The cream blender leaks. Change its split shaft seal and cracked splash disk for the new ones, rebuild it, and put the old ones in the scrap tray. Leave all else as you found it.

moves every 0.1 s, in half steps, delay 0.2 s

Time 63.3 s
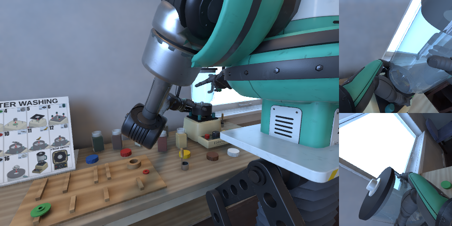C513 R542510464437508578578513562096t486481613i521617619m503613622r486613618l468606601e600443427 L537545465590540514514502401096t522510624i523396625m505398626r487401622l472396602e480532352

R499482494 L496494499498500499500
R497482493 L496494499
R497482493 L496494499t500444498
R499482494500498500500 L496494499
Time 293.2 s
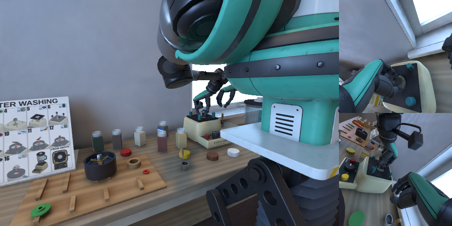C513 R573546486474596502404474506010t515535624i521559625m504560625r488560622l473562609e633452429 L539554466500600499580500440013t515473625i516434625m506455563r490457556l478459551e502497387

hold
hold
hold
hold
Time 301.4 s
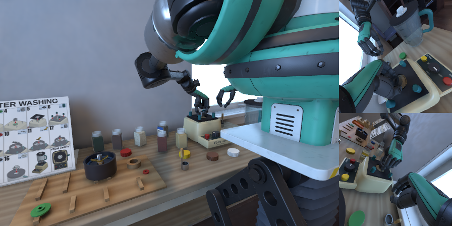C513 R573546486474596502404474506010t515535624i521559625m504560625r488560622l473562609e633453429 L538554466500600499408499461013t515473624i515432625m507457572r490460564l479460558e484497383

Lm500500497r500500497l500500498
Lm500500497r500500497l500500498
Lm500500497r500500497l500500498
hold
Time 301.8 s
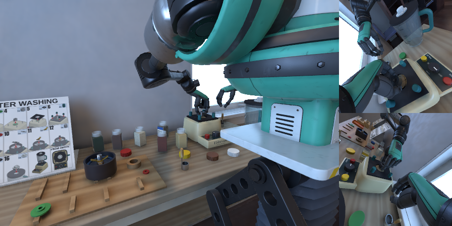C513 R573546486474596502404474506010t515535624i521559625m504560625r488560622l473562609e633452429 L538554466500600499408499461012t515472624i515433625m507457569r490460561l479460555e484497383

Lm500500497r500499497l500499498
hold
hold
Lm500499498r500499499l500499499
hold
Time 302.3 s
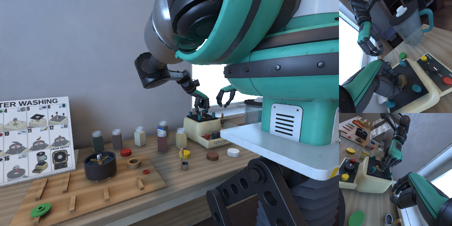C513 R573546486474596502404474506010t515535624i521559625m504560625r488560622l473562609e633452429 L538554466500600499408499461013t515472624i515433625m507456564r490458557l478458552e484497383

hold
Lm500499499r500499499
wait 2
L500500500500486500500
L500500500499464502500
L501498498499444502500
L501498498500438500500
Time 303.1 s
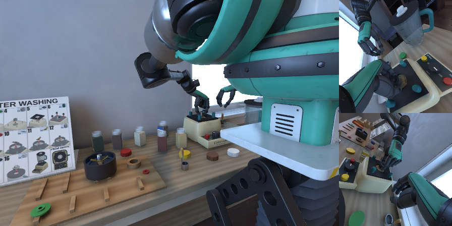C513 R573546486474596502404474506010t515535624i521559625m504560625r488560622l473562609e633453429 L538554466500600499410499456013t515472625i515433625m507455563r490458556l478458551e482497382

L501498498503438499500
L500500500502438501500
L501500498500438500500
L501498498500438500500
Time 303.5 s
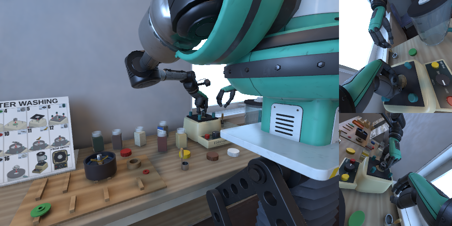C513 R573546486474596502404474506010t515535624i521559625m504560625r488560622l473562609e633453429 L539554466499600499436499423013t515472624i515433625m507455563r490458556l478458551e475496379

L500498500500432500500
L502500501500426500500
L503500499500420500500
L503500499500420500500
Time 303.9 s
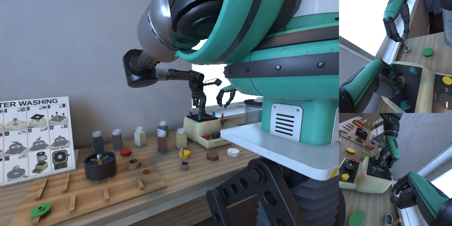C513 R573546486474596502404474506010t515535624i521559625m504560625r488560622l473562609e633453429 L539554466500600499477499403013t515472625i515433625m507455563r490458556l478458551e477497380

L502498501499420502500
L500500500499420502500
L501500498499420502500
L503500499501422503500
